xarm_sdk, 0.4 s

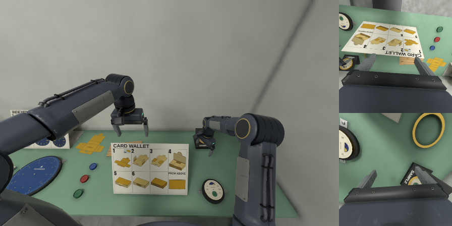R 548 -228 964, -1 0 -100, 88 48 -1, 110. L 415 162 1243, 0 0 -100, 0 100 0, 110. Base. Camera 60 0 1621, 80 0 -60, 0 -100 0
right.set_servo_cartesian([548.1, -228.1, 963.8, -179.6, -0.2, 118.5])
right.set_gripper_position(850)
left.set_servo_cartesian([415.5, 161.8, 1243.2, -180.0, 0.0, 180.0])
left.set_gripper_position(850)
base.move(0.0, 0.0, 0.0)

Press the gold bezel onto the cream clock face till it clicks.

right.set_servo_cartesian([607.7, -152.3, 944.2, -180.1, 0.2, 122.8])
left.set_servo_cartesian([415.3, 161.8, 1243.3, -180.0, -0.1, 180.0])
